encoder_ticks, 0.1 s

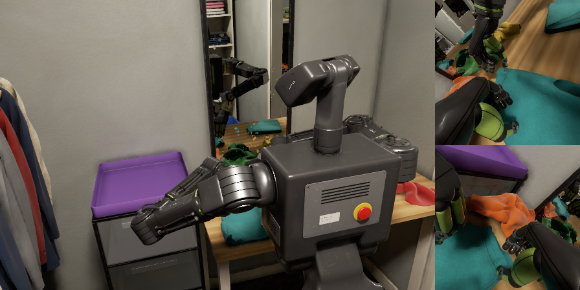R joints 85 23 -103 90 60 -42 49, 537 23 869, -2 10 -99, 82 57 4, 30, tips 15 24 125, 21 70 125, 4 69 126, -13 70 122, -27 72 109. L joints 40 48 -49 120 54 -67 21, 429 122 870, -6 -8 -100, -79 62 -1, 30, tips 15 -24 125, 21 -69 125, 4 -69 125, -13 -70 122, -28 -72 109. Torso joints 405. Base. Camera -626 400 1580, 90 -19 -40, -23 -97 -6
3017,2309,880,3071,2733,1573,2607,30,15,24,125,21,70,125,4,69,126,-13,70,122,-27,72,109,2500,2590,1490,3416,2667,1281,2290,30,15,-24,125,21,-69,125,4,-69,125,-13,-70,122,-28,-72,109,405,0,0,2048

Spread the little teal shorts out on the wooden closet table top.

3016,2321,888,3081,2721,1547,2657,38,15,20,125,21,73,125,4,74,126,-13,73,122,-27,76,109,2544,2513,1488,3308,2638,1263,2318,37,15,-21,125,21,-73,125,4,-73,125,-13,-73,122,-28,-76,109,405,0,0,2048
